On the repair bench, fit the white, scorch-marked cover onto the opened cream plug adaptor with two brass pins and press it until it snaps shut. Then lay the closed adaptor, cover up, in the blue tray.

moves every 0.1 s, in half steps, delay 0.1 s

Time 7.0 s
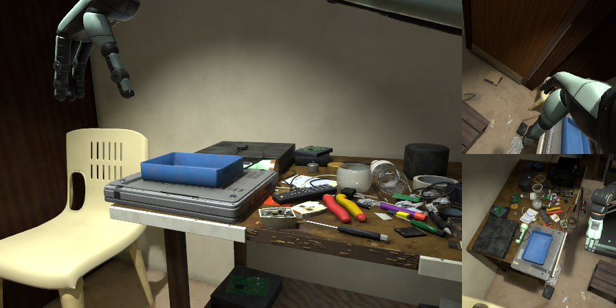C511 R453498358499600500408499540096t515488623i521606624m504606625r487607622e494457332

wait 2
Ri501500500r500489501
Ri502500500m501500500r500458494
Ri502500500m502500500r502437467
Rr503451448
Rr502479458
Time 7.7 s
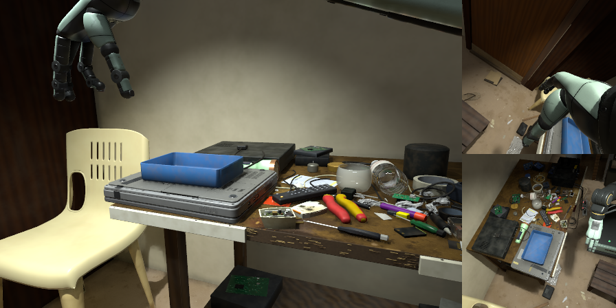C511 R453498358499600500408499540096t515488623i523605624m505606625r489549601e494457332

Rr501497480
Rr500499493
Ri500498501r500500495
R507502505500502500500t500504501i500493501m500496500
R521506511500506500500t500507501i500490501m500493500
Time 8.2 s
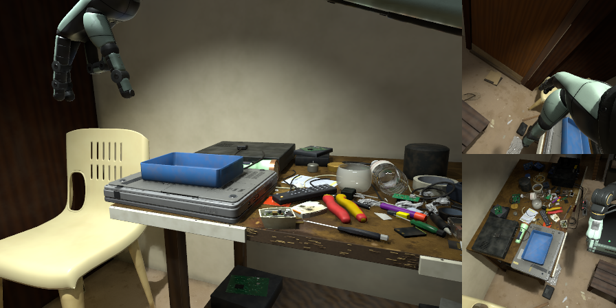C511 R453498358499600500408499540096t515488623i523604625m506606625r490540567e494457332

R543512521500512500500t500509501i501489500m500490500
R564520534500516500500t500510500i501490500m500490500
R588528546500518500500t500510500i500490500m500489500
R604534555500520500500t500511500i500495500m500489500
R615538559500522500500t500505500i500497500m501495500
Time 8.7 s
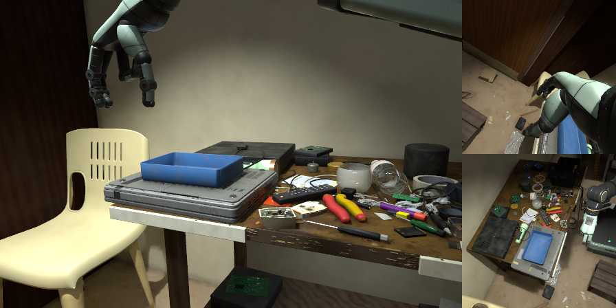C511 R462501363499600500412499547074t515501624i524588626m506592625r490540566e501460334

R621542562502522499500m501500500
R621544562502522499500t500508500i500495500m500497500r500500499
R622546563502522499500t500502500i500499500m500498500r500501500
R622548563499522498500t500505500i500498500m500497500
R625550564499522498500t500498500i500502500m500501500r500500501
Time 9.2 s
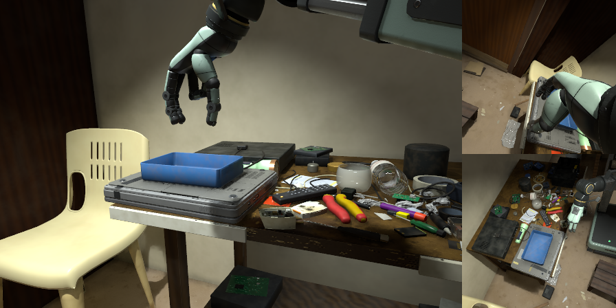C511 R488510376499600500420499561058t515511624i524583626m506585625r490540566e519467340

R622552563500522497500m500501500
R621556562502522499500
R618558562502522499500
R616560560502522499500t500499500
R614562560500522497500m500499500
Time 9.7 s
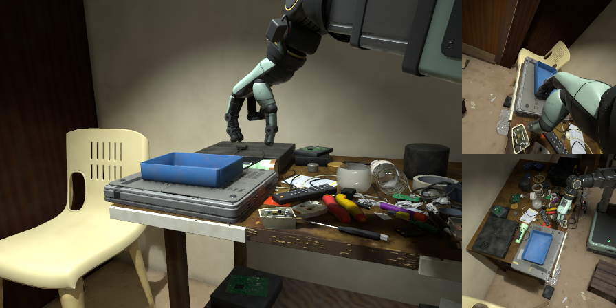C511 R512521389498600500430499572061t515509624i524585626m506586625r490540567e537476347

R612568559500522497500
R603576554500522497500
R592578547502522499500
R573578537502520499500
R553572528502516499500
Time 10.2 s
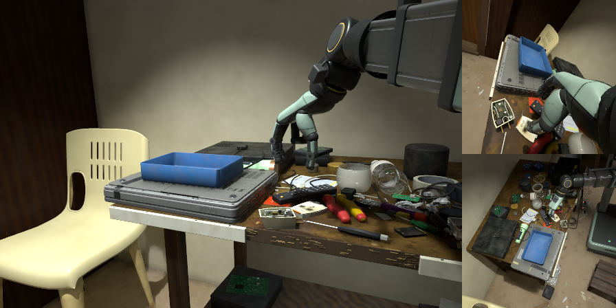C511 R533536400499600500442499581061t515509624i524585626m506585625r490540567e552487355

R534562518500512500500
R518548508
R507532505
hold
hold
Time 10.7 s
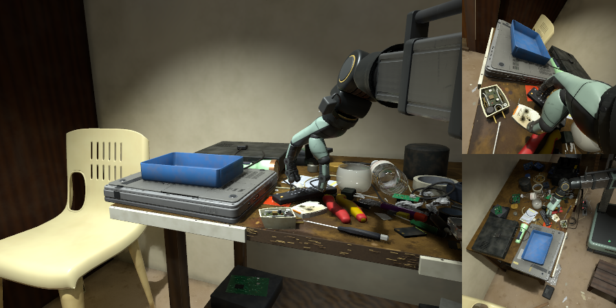C511 R539547403499600500447499585061t515509624i524585626m506585625r490540567e557496357

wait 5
R497498500
hold
hold
hold
R500510497
R502522496
R503536495
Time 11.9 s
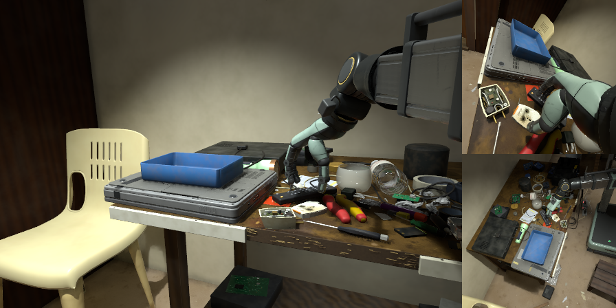C511 R539547403499600500447499585061t515509624i524585626m506585625r490540567e557497357

R502546496
R500550497
R499546498t500502500i500499500m500498500
R499538498t500505500i500495500m500495500
R500528500t500505500m500495500
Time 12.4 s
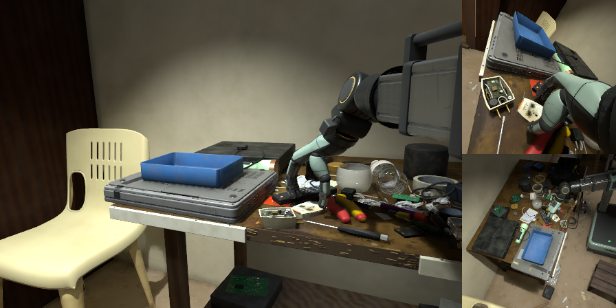C511 R539556402499600500447499585061t515509624i524584626m506584625r490540567e557504356

Rt500505500i500495500m500495500
R500508500t500504500i500495500m500495500
R500506500499502498500t500504500i500495500m500495500
Rt500499500i500495500m499500500
Ri500494500m500501500
